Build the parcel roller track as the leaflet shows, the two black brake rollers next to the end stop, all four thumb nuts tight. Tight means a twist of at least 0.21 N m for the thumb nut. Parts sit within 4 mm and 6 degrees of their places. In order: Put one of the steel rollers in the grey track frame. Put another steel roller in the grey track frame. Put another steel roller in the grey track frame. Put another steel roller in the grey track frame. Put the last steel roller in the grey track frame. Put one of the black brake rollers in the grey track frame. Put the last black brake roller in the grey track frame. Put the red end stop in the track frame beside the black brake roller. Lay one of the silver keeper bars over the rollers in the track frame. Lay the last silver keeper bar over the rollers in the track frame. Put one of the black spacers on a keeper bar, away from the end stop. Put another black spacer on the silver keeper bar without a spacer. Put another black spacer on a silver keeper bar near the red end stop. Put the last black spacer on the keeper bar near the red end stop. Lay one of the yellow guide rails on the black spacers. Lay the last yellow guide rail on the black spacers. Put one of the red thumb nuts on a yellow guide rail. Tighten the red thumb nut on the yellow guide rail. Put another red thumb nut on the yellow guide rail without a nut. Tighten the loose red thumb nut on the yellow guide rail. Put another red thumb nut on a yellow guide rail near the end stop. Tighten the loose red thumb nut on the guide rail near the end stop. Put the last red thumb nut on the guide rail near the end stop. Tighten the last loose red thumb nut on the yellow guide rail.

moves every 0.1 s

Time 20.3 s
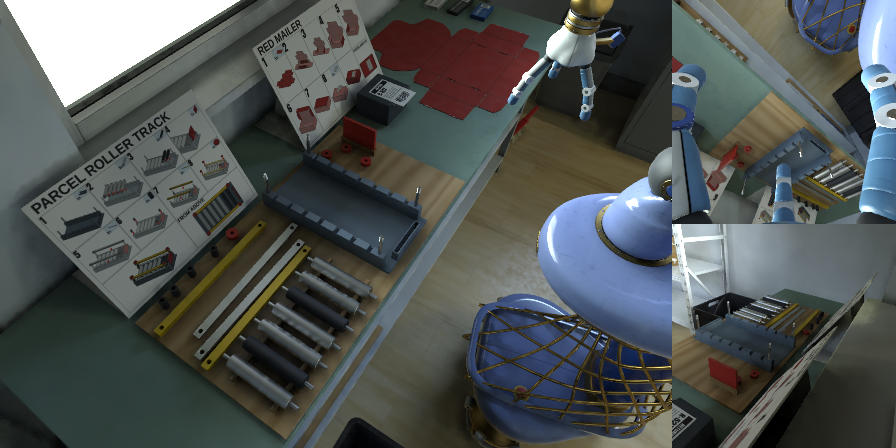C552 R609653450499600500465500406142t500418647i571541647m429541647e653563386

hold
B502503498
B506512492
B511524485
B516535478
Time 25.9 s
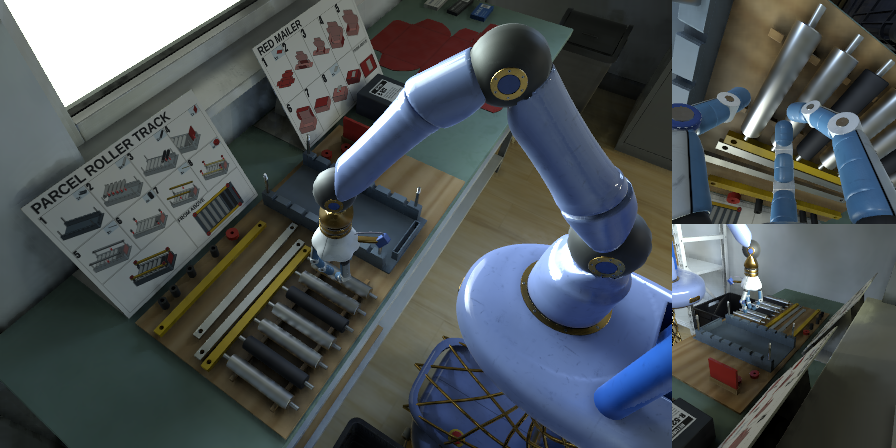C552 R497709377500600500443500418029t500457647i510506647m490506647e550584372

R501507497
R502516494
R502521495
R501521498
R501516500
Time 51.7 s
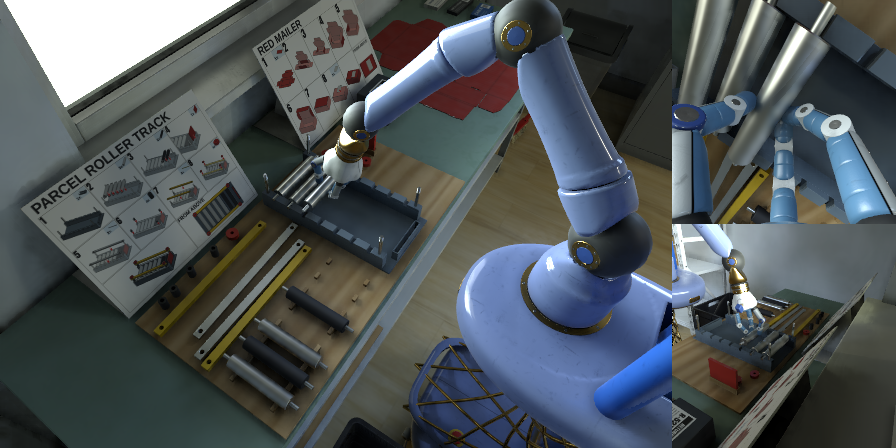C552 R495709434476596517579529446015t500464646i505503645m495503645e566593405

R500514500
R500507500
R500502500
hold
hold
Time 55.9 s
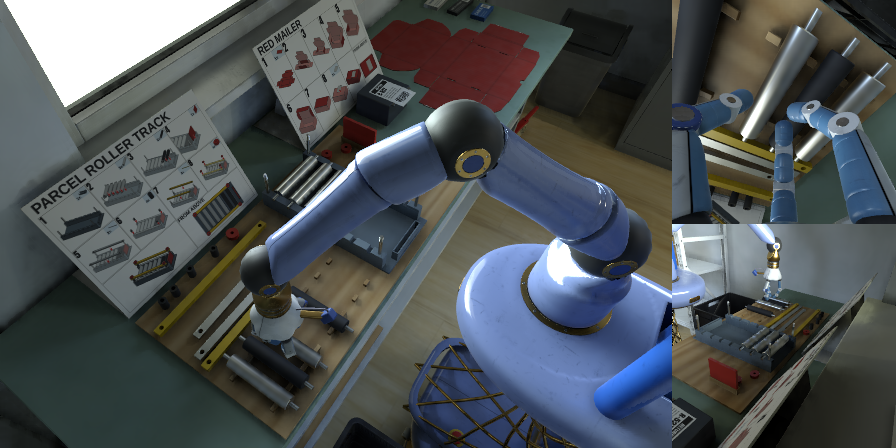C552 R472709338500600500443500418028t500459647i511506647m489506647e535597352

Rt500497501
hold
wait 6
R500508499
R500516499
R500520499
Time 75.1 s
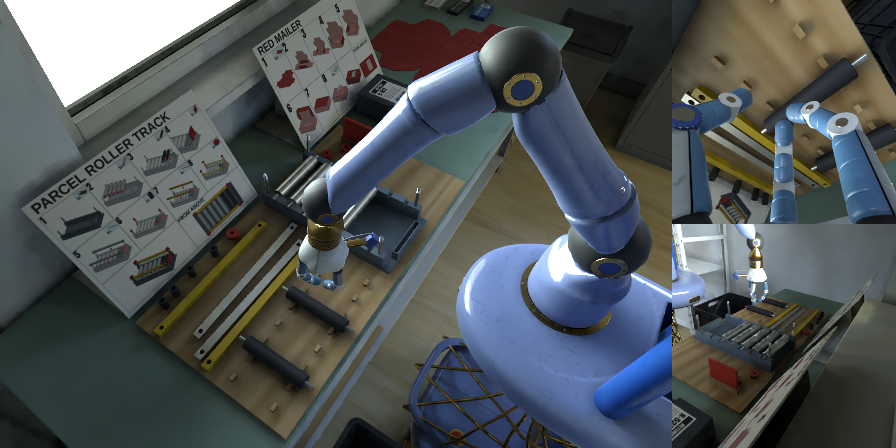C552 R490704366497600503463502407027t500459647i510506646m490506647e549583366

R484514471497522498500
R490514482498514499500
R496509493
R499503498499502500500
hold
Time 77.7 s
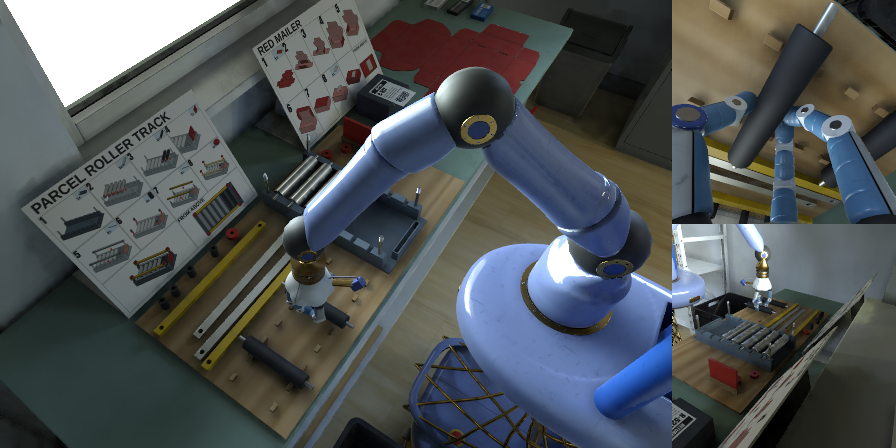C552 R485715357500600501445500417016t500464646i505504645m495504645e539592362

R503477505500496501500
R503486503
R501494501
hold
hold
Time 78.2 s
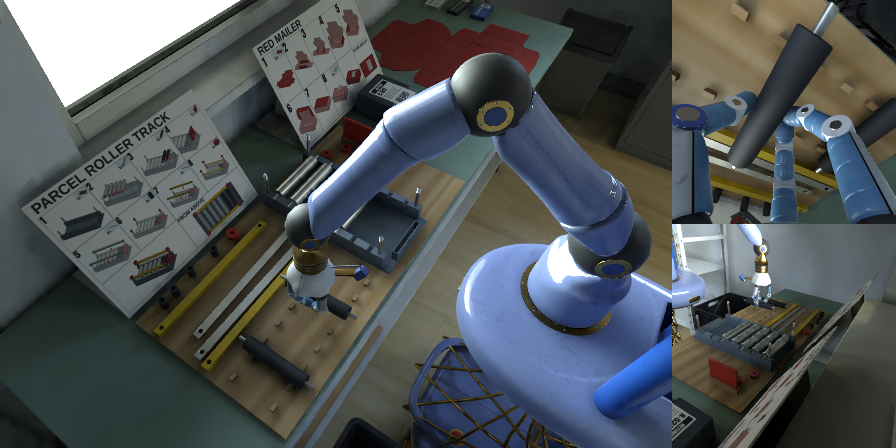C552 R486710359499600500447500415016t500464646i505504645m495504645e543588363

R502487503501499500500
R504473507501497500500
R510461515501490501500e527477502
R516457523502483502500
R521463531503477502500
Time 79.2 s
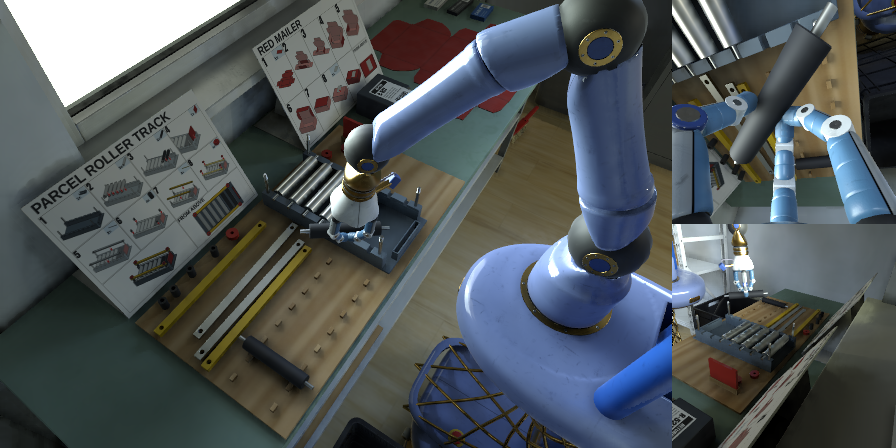C552 R504688386488599508515510402015t500465646i505503645m495503645e570572370

R525506537507471501500
R525510536508471501500
R525514535508471501500
R525518536509472500500
R523523535509472500500
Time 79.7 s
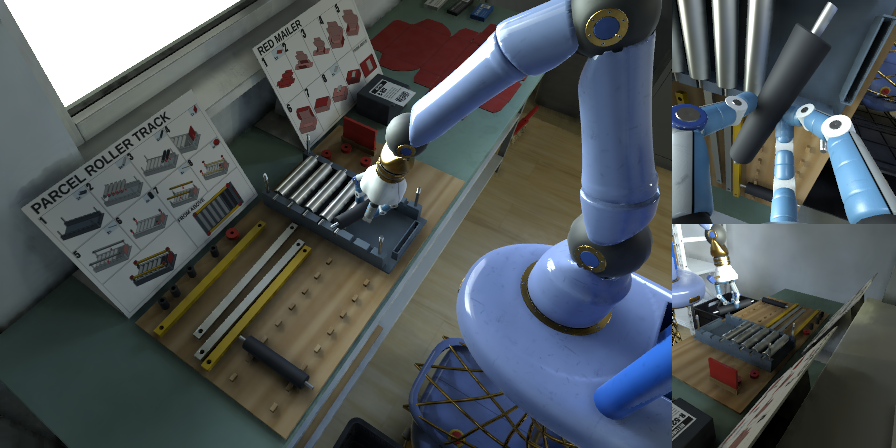C552 R517696406480597514562524425015t500465646i505503645m495503645e577571377

R521526531509474500500
R516527523507481500500
R510524514505488500500
R505514506502494500500
R502504502
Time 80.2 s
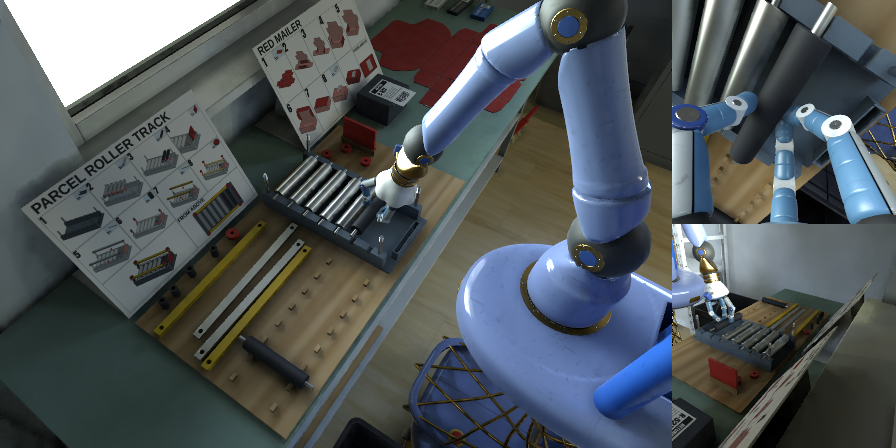C552 R522707415476596516579529446015t500465646i505503645m495503645e573576386

hold
hold
R499507499
R499514499500500501500
R499516499
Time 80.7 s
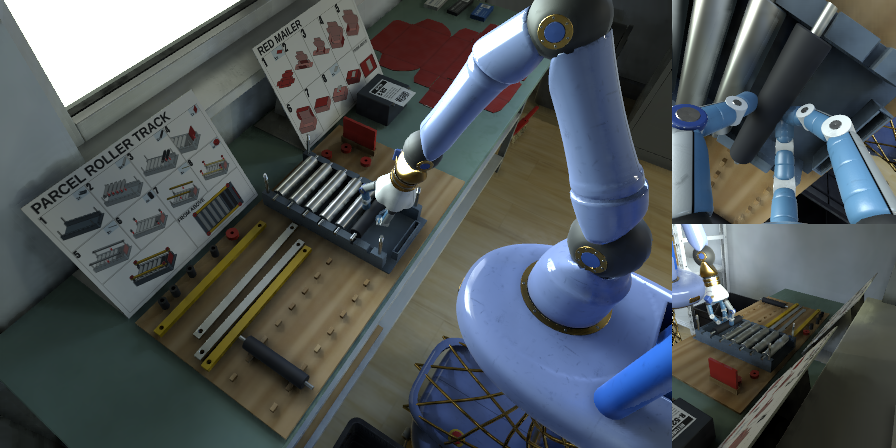C552 R522711415475596516578530446015t500465646i505503645m495503645e570577386

R500513500
R500507500
hold
hold
R500500500t500507498i486491490m513492491
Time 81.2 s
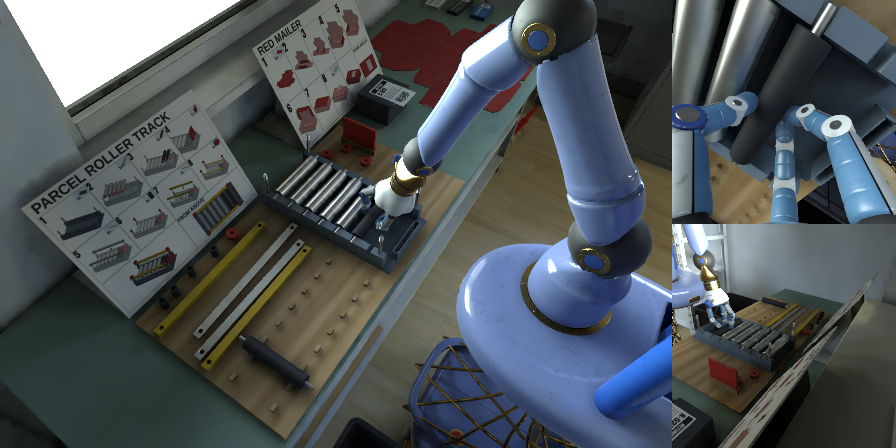C552 R522714415475595516578530446015t500465646i505504645m495504645e566579386

Rt500484499i505502501m494502501
Rt500481499
Rt500481498m495502501
Rt500495500i504501501m497501501
Rt500501502i502501501
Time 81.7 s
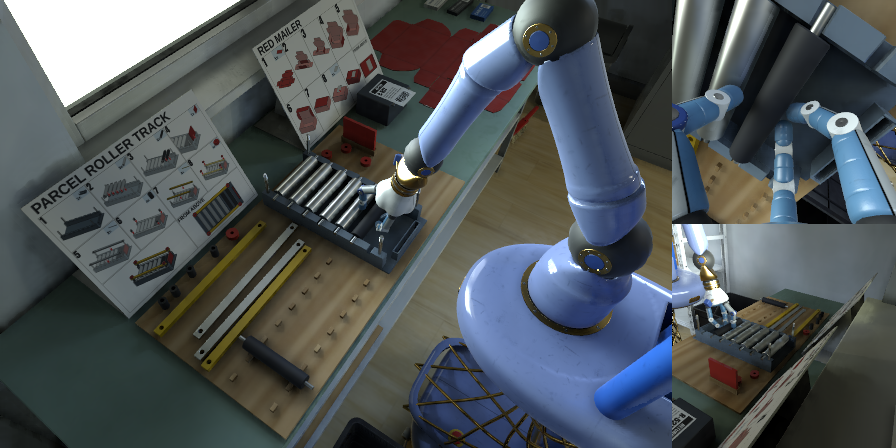C552 R522713415475595517578530446032t500451644i510506646m490506646e566579385

R499501501499500500500
hold
Rm500500501
Rt500499501i500499500
Rt500500501
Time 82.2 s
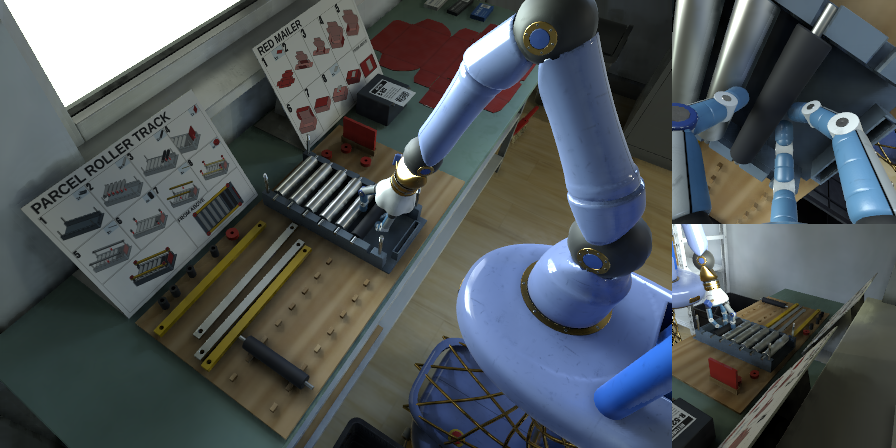C552 R522713415475595516578530445030t500456646i511506647m490506647e566579386

Rm501499500
Rt500500501i499499499
Ri499498499m501498499
Rt500500501i498498499
Rt500500501m500498498
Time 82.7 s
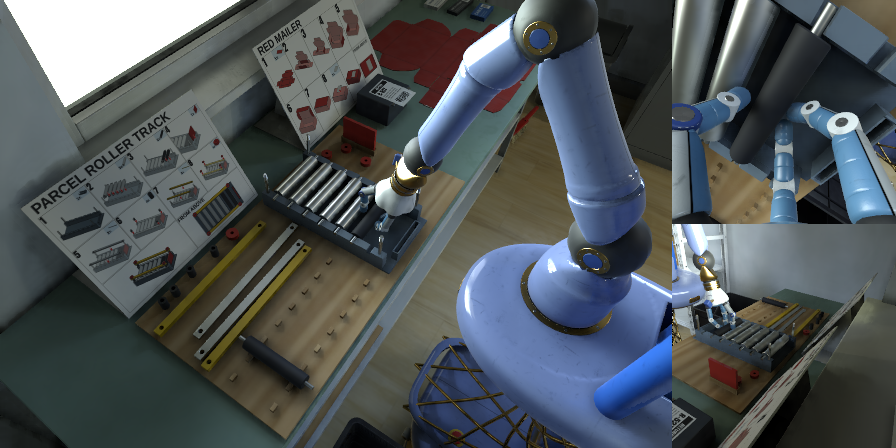C552 R522713415475595516578530445027t500457647i510505646m490505647e566579387

Rm499499498
hold
R500499500
R503488498i501501500m500501502
R505474494500501500500m501501502
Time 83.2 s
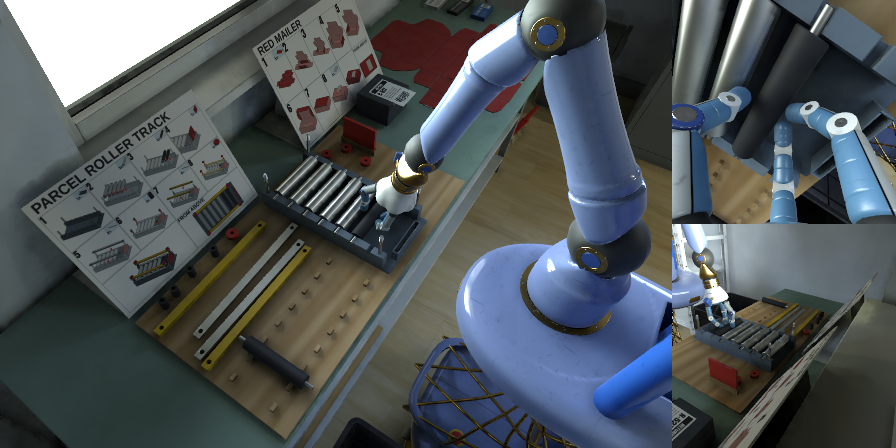C552 R523710414475595516578530445028t500457648i509505646m489506646e568578386

R503461484498506500500m501501502
R497455472496512500500
R486462461493519499500
R475473451491524499500m500500499
R467484447491526499500
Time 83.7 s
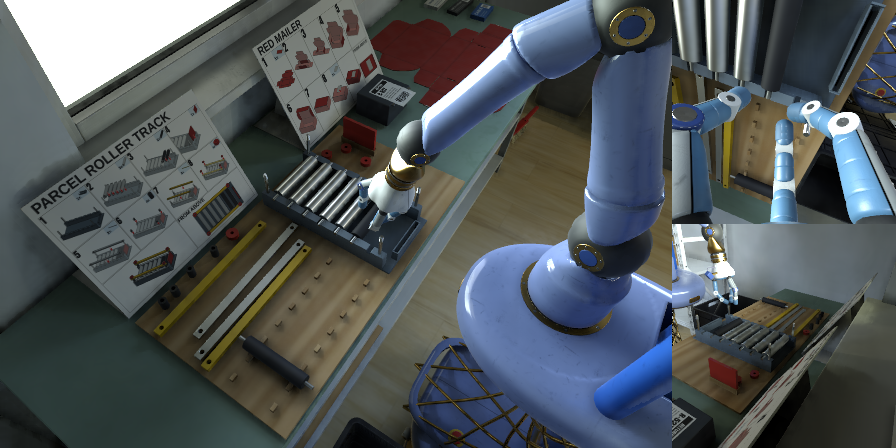C552 R517692396480597514558523422028t500457648i510506646m490506647e581569374

R464492446492527499500
R462498447492527499500
R461502448492526499500e466510487
R461506449493526498500e463514486
R461508449494526498500
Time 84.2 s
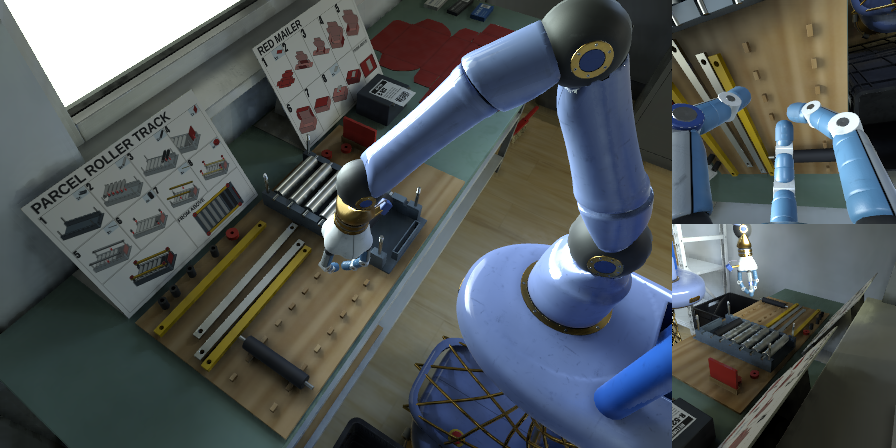C552 R497692368489599508514510401028t500457648i510506646m490506646e565573366

R461510450495526499500
R461512451495526499500
R461515452495526498500
R461518453495526498500
R461520454496526498500
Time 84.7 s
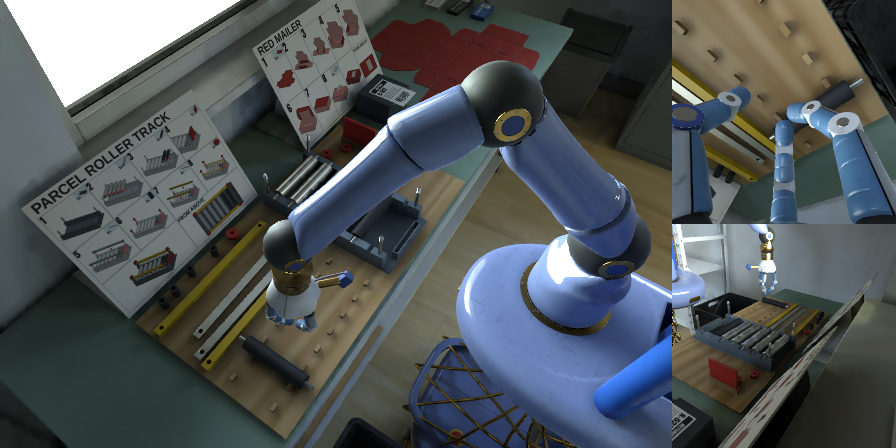C552 R477700342497600503467502406028t500457648i510506646m490506646e544587356

R463522457497525498500
R471523466497520499500
R480521478498514500500
R490513490499507500500
R497505497
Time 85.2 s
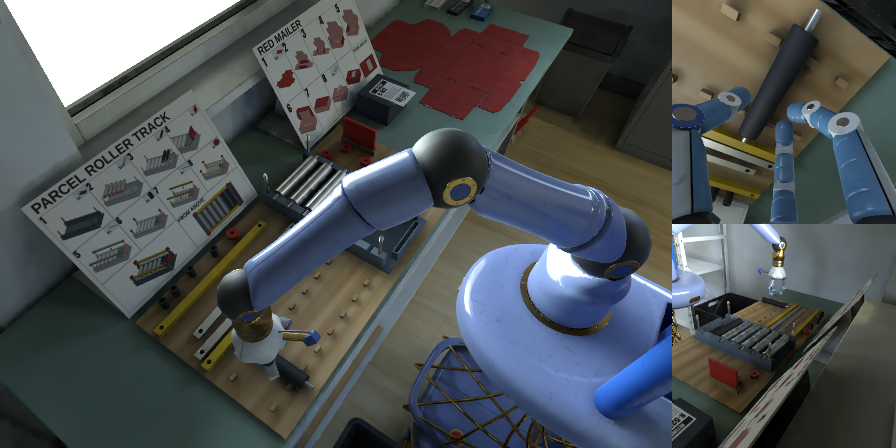C552 R466710328501600501443501418028t500457648i510506646m490506646e531603347

R500500500499500501500
hold
R500500501
R500507501
R500515501
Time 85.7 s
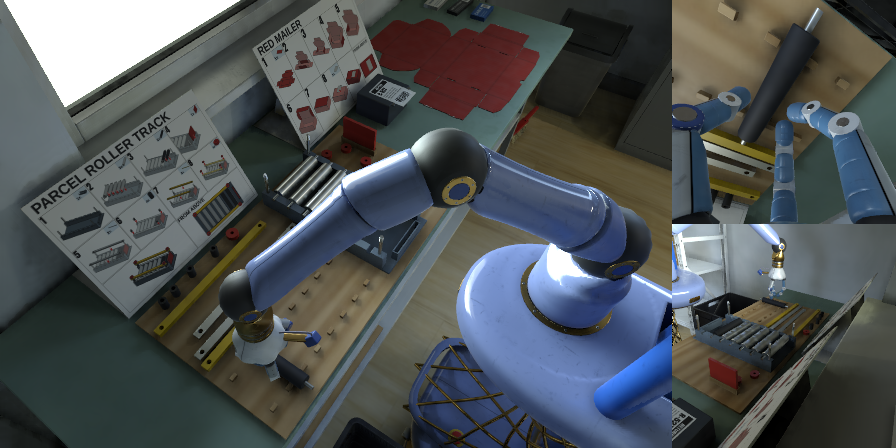C552 R466712328500600500443500418028t500457648i510506646m490506646e531603347

R499520500
R500520500
R500516500
R501511500
R500505500
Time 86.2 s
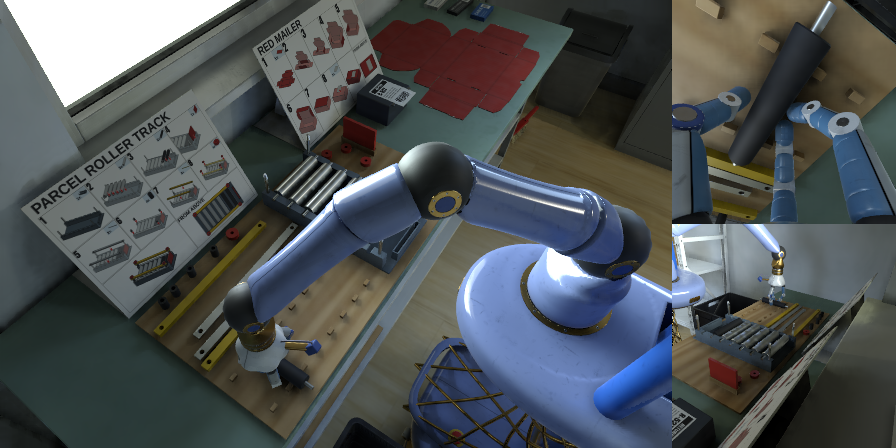C552 R466720328500600500443500418028t500457648i510506646m490506646e528608347

hold
R500500500
hold
Rt500506498i499499500m501499500
Rt500508498i496498500m504497500
Rt500508499
Rt500501500i496498500m504497500
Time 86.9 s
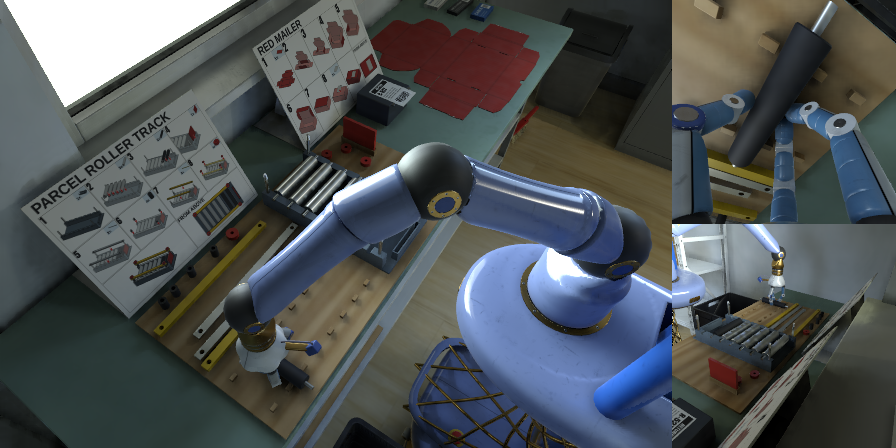C552 R466720328500600500443500418022t500462647i508505647m492505647e528608347

Rt500504499i496497497m504497497
Rt500515495i484490488m517490487
Rt500526490i474484477m527484476
Rt500530488i470483473m530482473
R500498500i471483474m529483473
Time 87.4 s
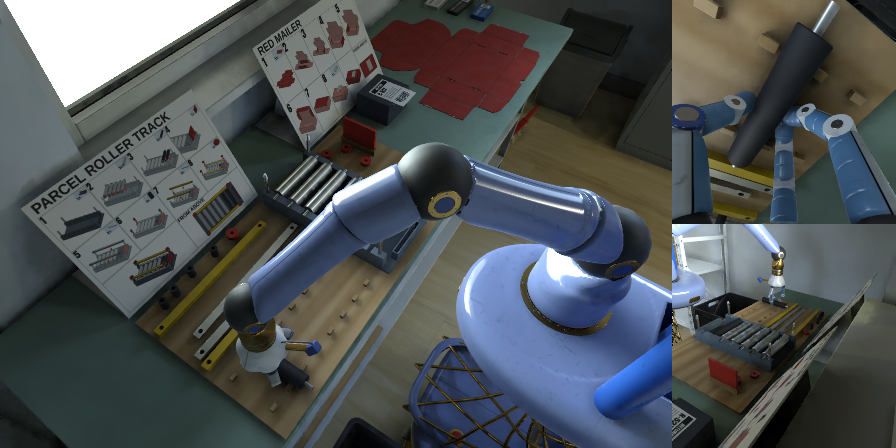C552 R466720328500600500443500418016t500464646i505503645m495503645e528608347

R502489502500499500500
R504480504500498501500
R506475507501496501500
R508477510501494501500
R506485507501495500500
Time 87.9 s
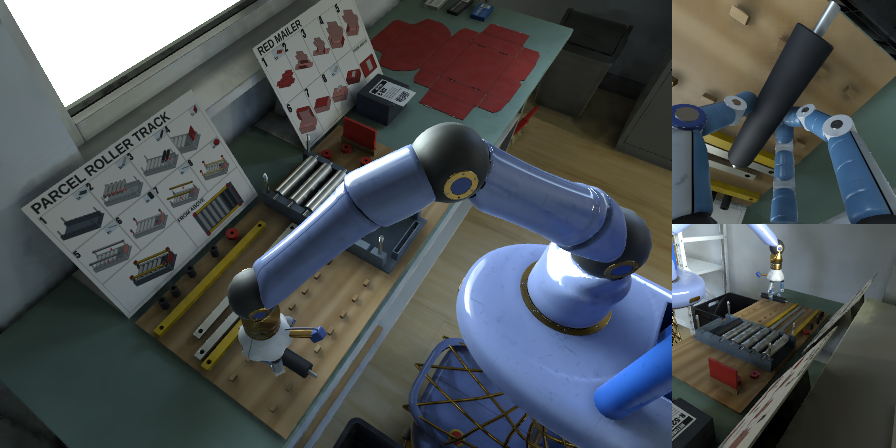C552 R468711331498600501448500415016t500464646i505504644m495504645e532601349

hold
hold
hold
R506489508500497500500
R513478516501492501500
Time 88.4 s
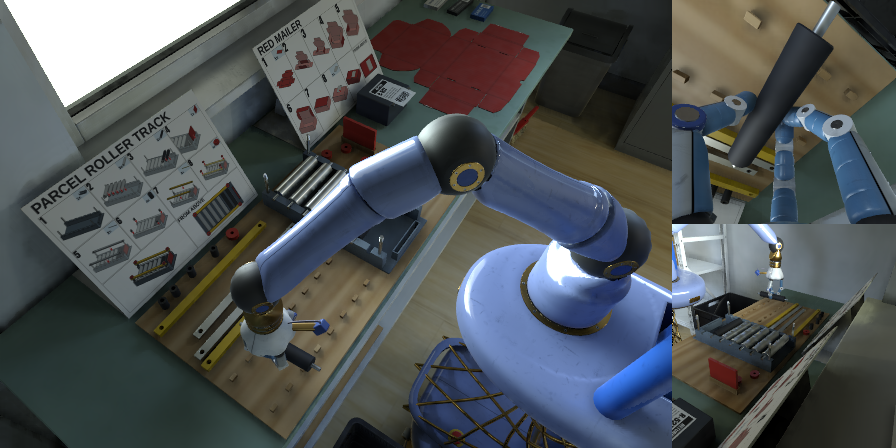C552 R469709333499600501451500413016t500464646i505504644m495504645e534598350

R523471527502485502500
R530471535503480502500
R535474541503477502500
R537477543504476501500
R538479544505476501500
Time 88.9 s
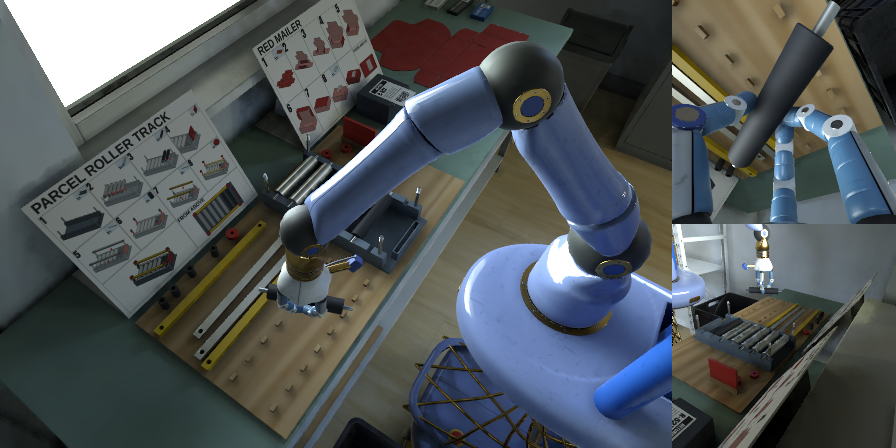C552 R484695351492600505484503401016t500464646i505504644m495504645e551581360

R538482544505476501500
R538485545505475501500
R538487545506475501500
R539490545506476500500
R539493545506476500500
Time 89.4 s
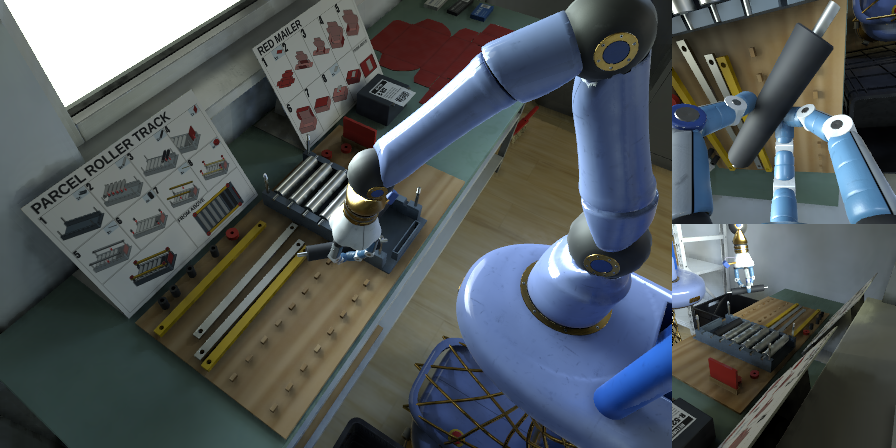C552 R504688375485598510528514405016t500464646i505504644m495504645e573570367

R538497546507475500500
R539501546508474500500
R539508545508474500500
R537515544508476500500
R532527539508478499500
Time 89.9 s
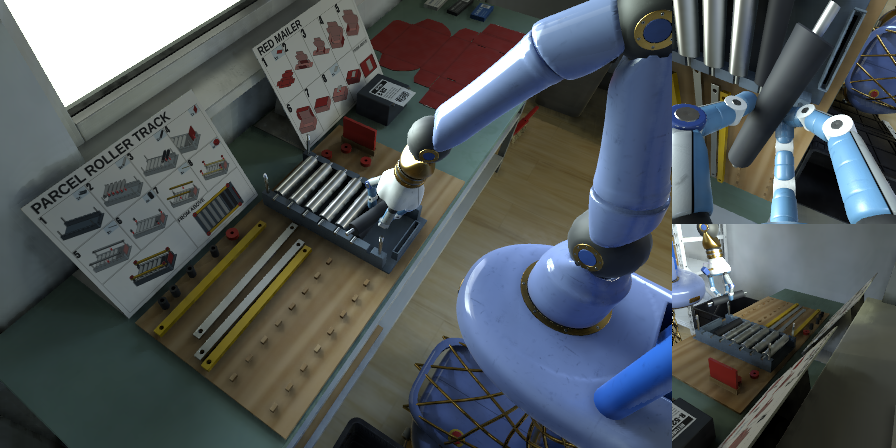C552 R524690400478596515567526430016t500464646i505504644m495504645e585567371

R526536531507481499500
R516537518504488500500
R508530507502495500500
R503517502
hold
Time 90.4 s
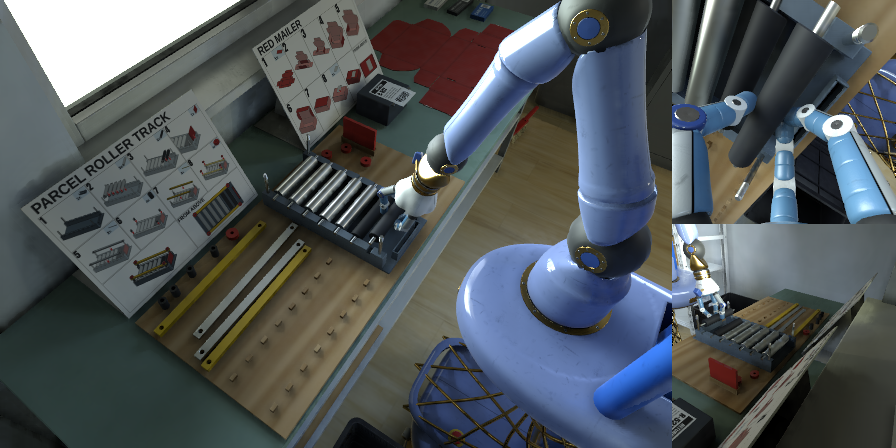C552 R532707409476596516579529445016t500464646i505504644m495504645e575572380

hold
hold
R499507500
R499515500500499501500
R499517500
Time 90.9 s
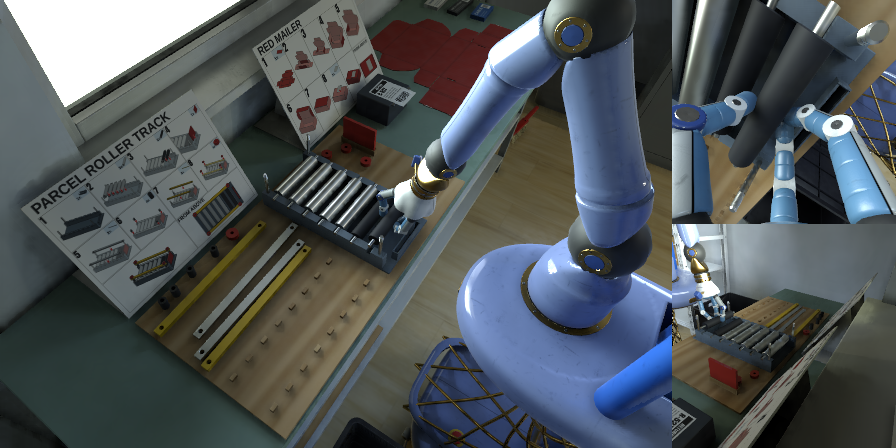C552 R531710409475596516579530446016t500464646i505504644m495504645e571574379

R500514500500500500500
R500508500
hold
hold
hold
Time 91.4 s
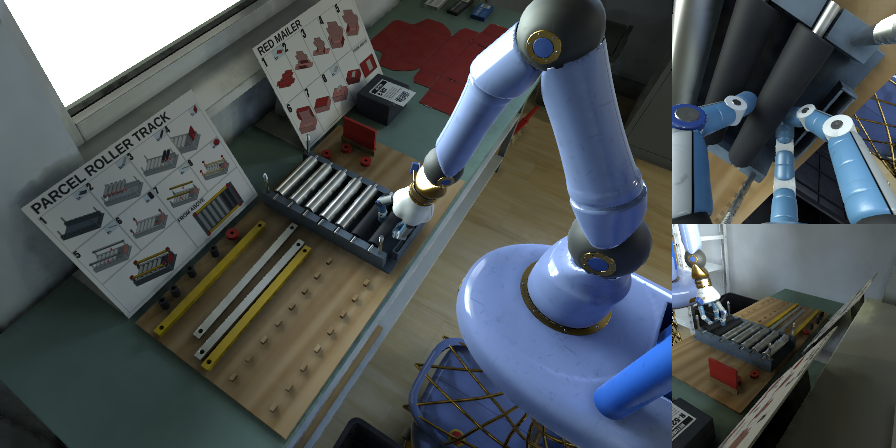C552 R531714409475596516579530446016t500465646i505504644m495504645e565577379

Rt500506498i489492492m513492491
Rt500488500i505502502m495502502
Rt500484499i505502502
Rt500483499
Rt500495500i504501501m496501500
Rt500500502m497500500
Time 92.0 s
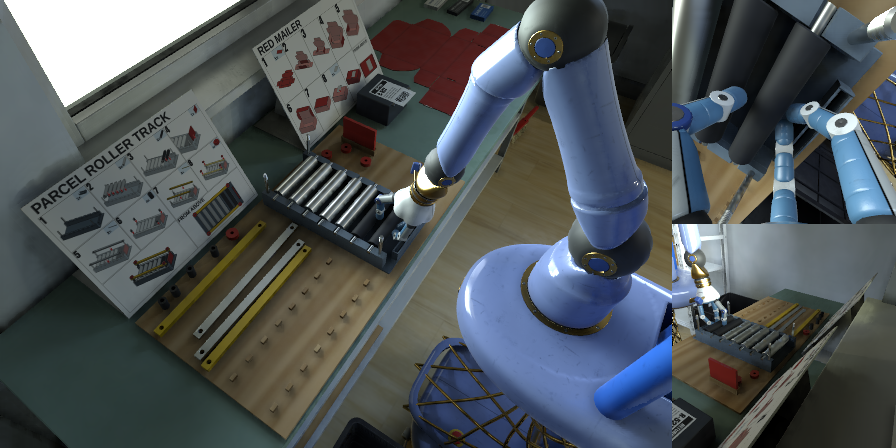C552 R532714409475595517579530446030t500454645i510506646m490506647e565577379

Rt500504502i501500500m499500500
R499501500t500503502
Ri499499500m501499500
Rt500501501
Rt500501501m501499501
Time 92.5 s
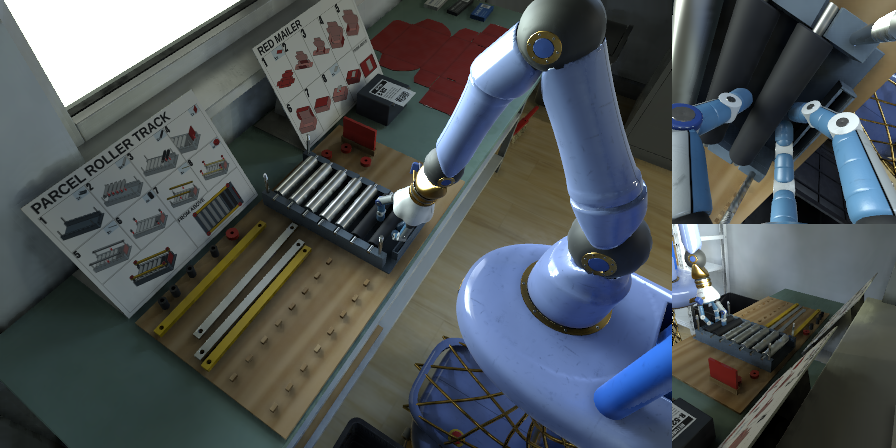C552 R531714409475595517579530446027t500459647i510506647m490506647e565577379

Ri498498500m501498501
hold
Rm501498499
R500497500
R503486499
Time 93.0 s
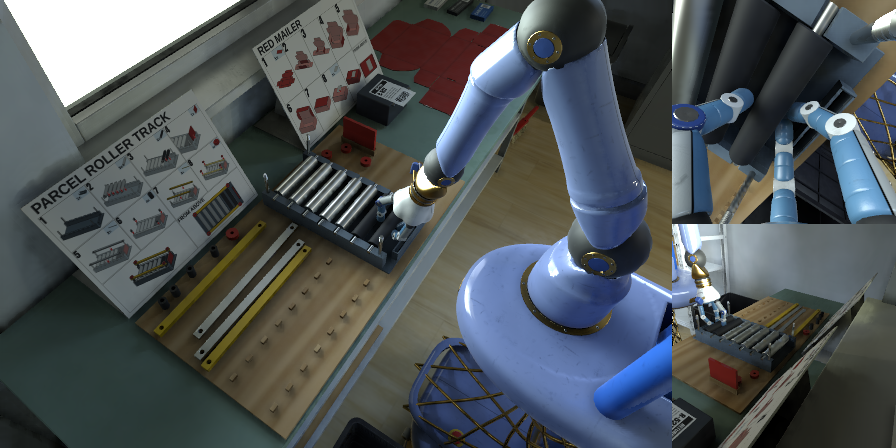C552 R531714409475596516579530446026t500460648i510506648m490506647e565577379

R505475500499502500500
R502472512496510500500i501500499m499501499e545487514
R497474526494517500500m499501500e539495521
R493476533492521500500e529500521
R490477543491526499500e517505522
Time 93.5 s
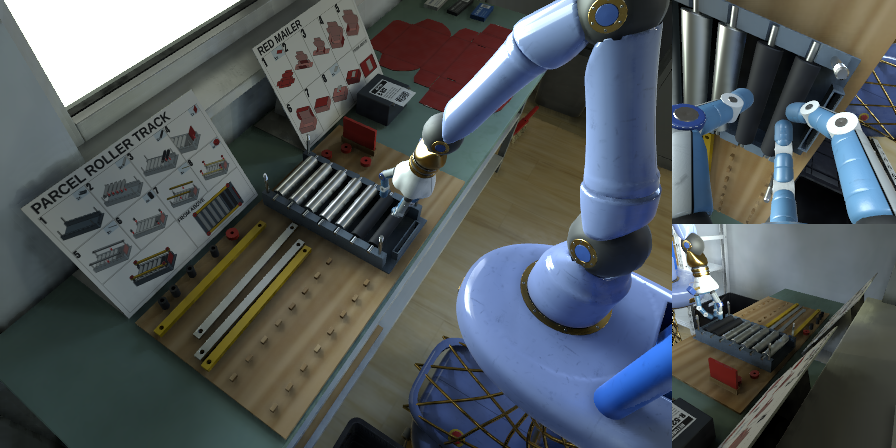C552 R531700417479597514565525428026t500460648i510505646m490505646e584572385

R486479553490531499500
R483483560491533499500
R482486561492533498500
R482489561493533497500
R482492562494533497500
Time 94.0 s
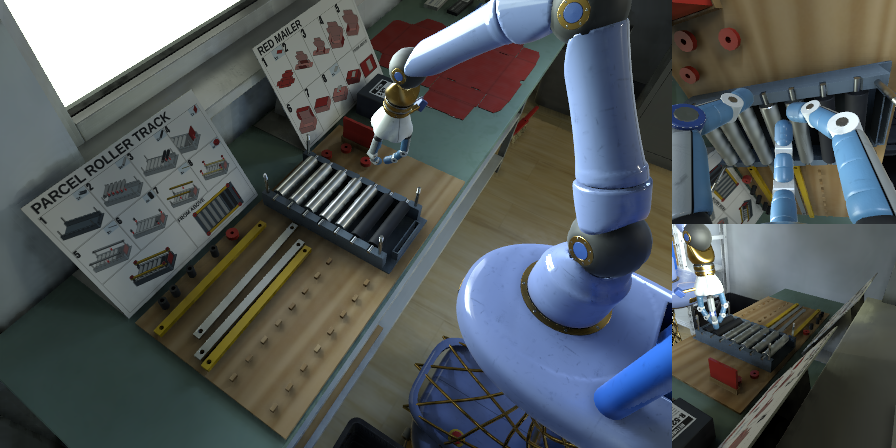C552 R523692447489599507514508401026t500460648i510505646m490506647e580582400

R482495563495533497500
R482497562496533497500
R482502558497532496500
R483507553498530496500
R486513542499524496500
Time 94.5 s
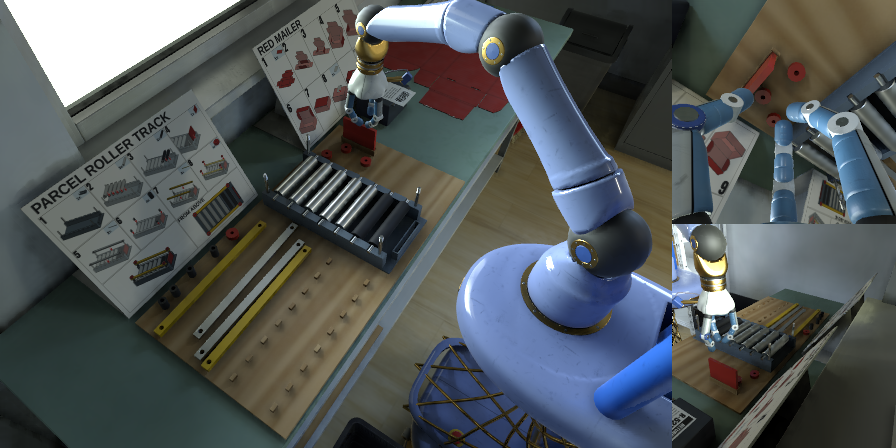C552 R514691478498600500457499410027t500460648i510505646m490506647e565608416

R490517529500517497500
R495514516501509499500
R498507507
hold
hold
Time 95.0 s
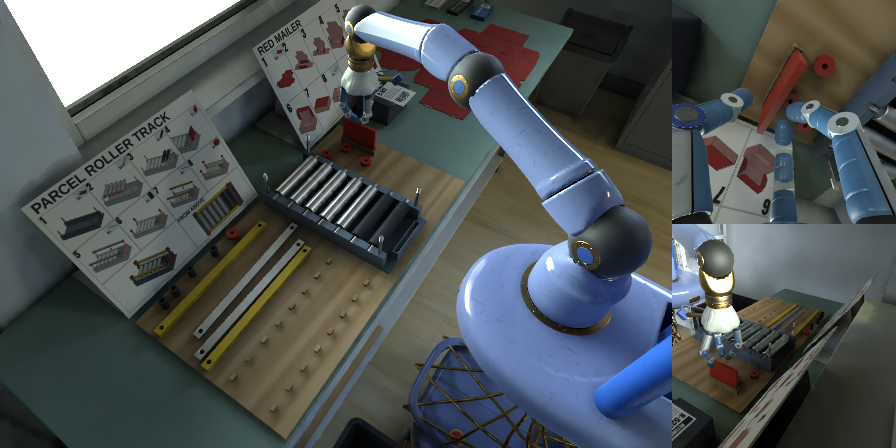C552 R512697486500600499443500418026t500460648i510505646m490506647e559624421

Rt500506499
Rt500512499
hold
hold
hold
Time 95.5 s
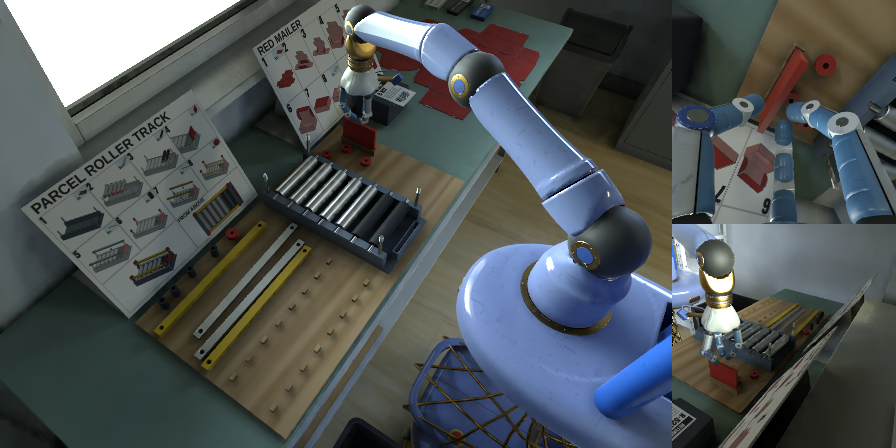C552 R512697486500600500443500418019t500472647i510505646m490506647e559624421

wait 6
R500500499
hold
hold
hold
R501511500
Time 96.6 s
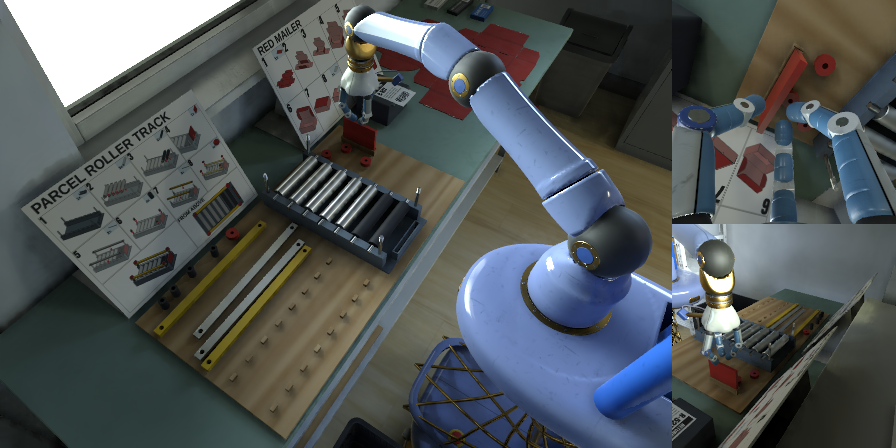C552 R512697486500600500443500418019t500472647i510505646m490506647e559624421

R501522499
R501522499
R500515499
R500508500
hold
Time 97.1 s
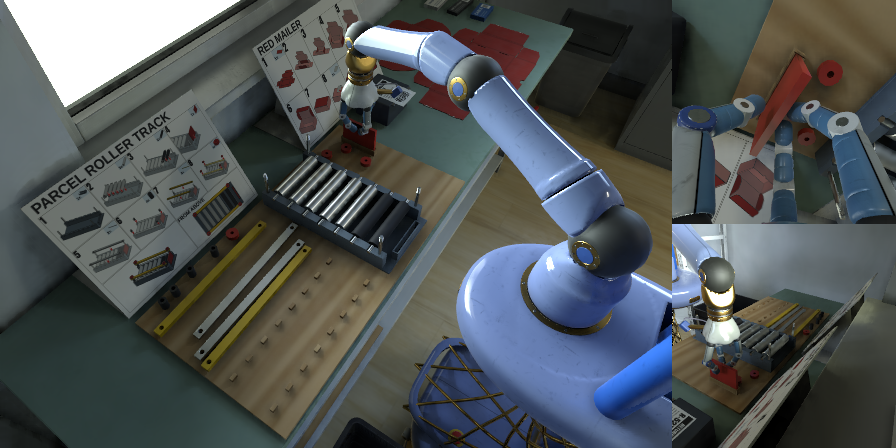C552 R512705486500600500443500418019t500472647i510505646m490506647e559626421

hold
hold
Rt500505500i496498500m505498500
hold
Rt500505500i496498500m505497500
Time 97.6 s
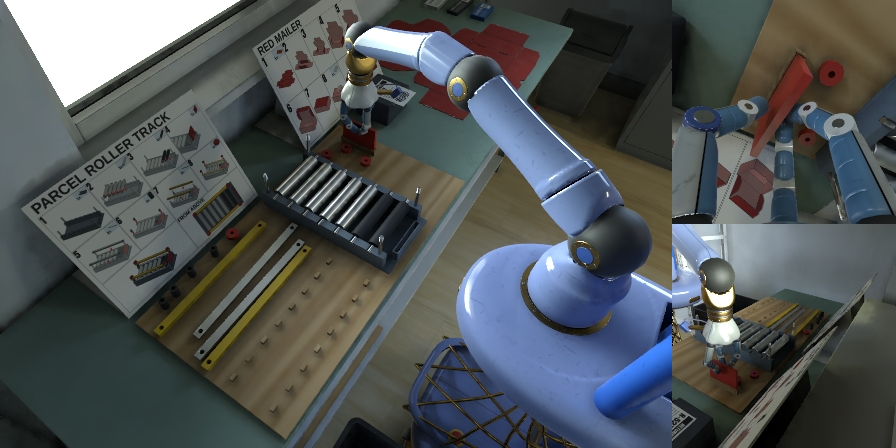C552 R512706486500600500443500418011t500476647i508504647m493504647e559626421

Rt500505500i495498500m504498500
Rt500505500
Rt500505500
Rt500505500
R500498500t500505498i492496495m509495495
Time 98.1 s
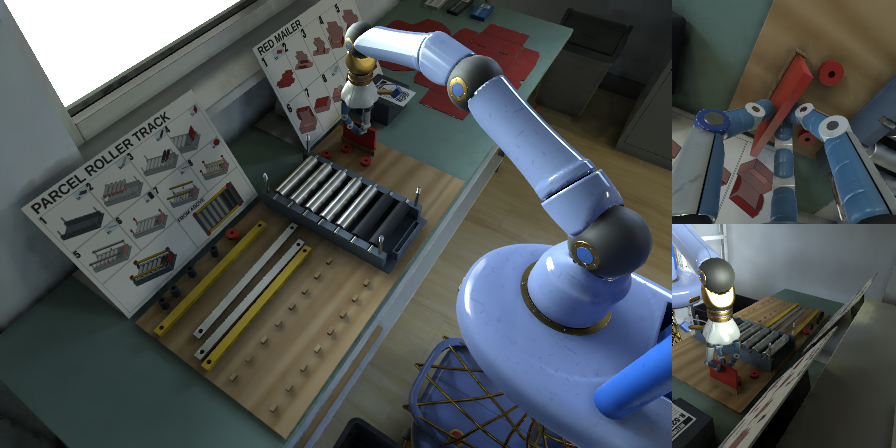C552 R512706486500600500443500418006t500482647i507504648m493504648e559626421

R500489500t500514493i479488485m522488485
R500479499500501500500t500523486i469482473m532482472
R502473495500504500500t500526484i466481468m534481467
R503474491500506500500m534481467
R502483493
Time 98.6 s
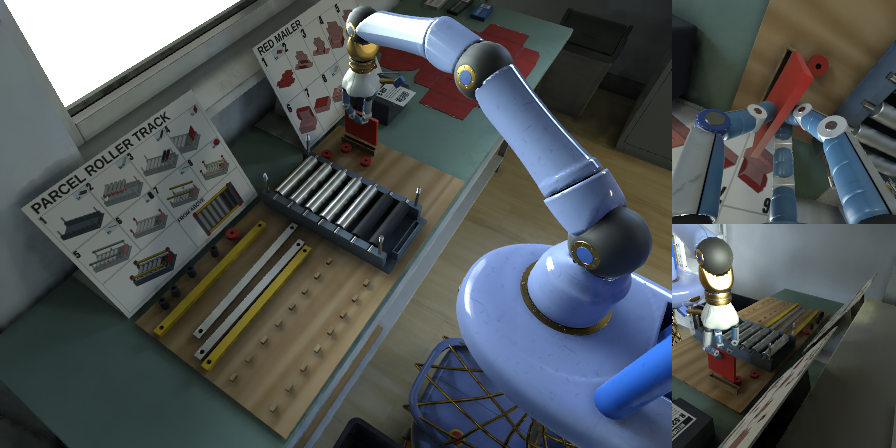C552 R513695483500600500439500421002t500484646i505502647m495502647e560618419

hold
R500499500
hold
R501497498500501500500
R502488493500504500500
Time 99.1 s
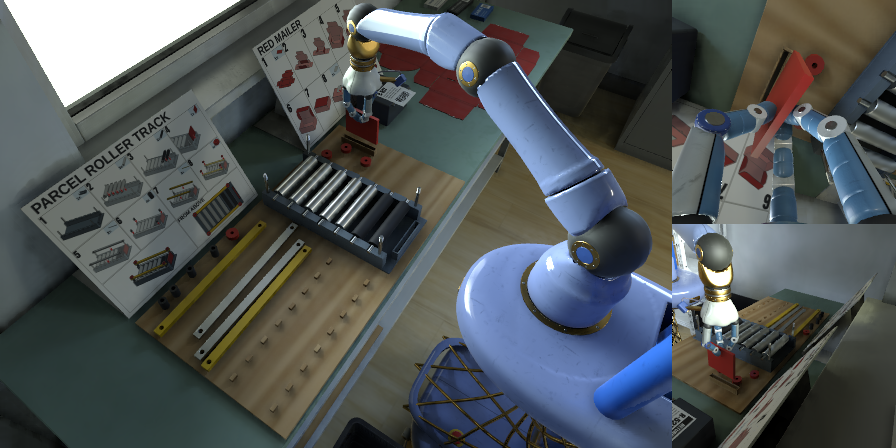C552 R513694483500600500438500422002t500484646i505502647m495502647e561616419

R504477485500507500500
R508469471500515500500
R512468459500522500500
R515470451500527499500
R516474448500529499500
